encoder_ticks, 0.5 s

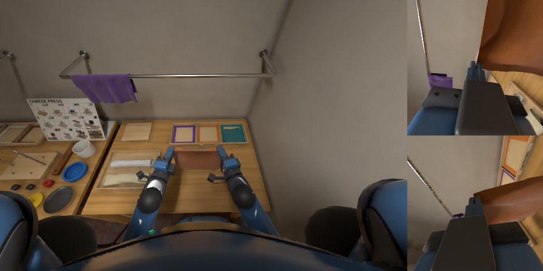R joints -30 -32 144 -27 -34 115, 420 -85 296, 95 26 -17, -16 -5 -99, 2. L joints -19 -35 145 -17 -31 -74, 420 134 298, 97 -17 -17, -17 4 -99, 2. Torso joints 715. Base. Camera 104 -2 832, 59 -2 -80, -3 -100 0
1706,1681,3682,1742,1656,3357,2,1830,1646,3703,1850,1692,1208,2,715,0,0,2048

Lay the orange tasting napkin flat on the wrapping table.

1666,1694,3634,1630,1623,3476,0,1799,1654,3660,1754,1675,1312,0,715,0,0,2048
